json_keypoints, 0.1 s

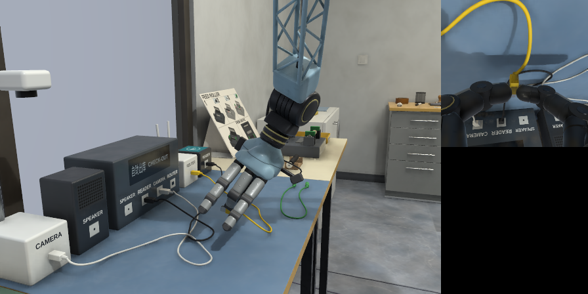R 667 -154 60, 49 0 -87, 25 96 13, 5, tips 0 -16 158, 30 118 163, 0 12 160, -30 118 163. Camera 603 678 382, 11 -97 -21, -99 -11 -1
{"arm": {"points": [608.7, -153.1, 165.2, 664.0, -165.3, 58.7, 670.1, -141.7, 62.0], "thumb": [0.0, -15.6, 158.0], "index": [30.3, 118.2, 162.6], "middle": [0.0, 12.3, 159.9], "ring": [-30.3, 117.7, 162.8]}}

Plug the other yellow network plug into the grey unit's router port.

{"arm": {"points": [609.1, -148.8, 167.1, 665.9, -149.4, 60.9, 667.6, -129.7, 63.6], "thumb": [0.0, -12.8, 156.7], "middle": [0.0, 8.2, 157.9], "ring": [-30.3, 118.0, 162.6]}}
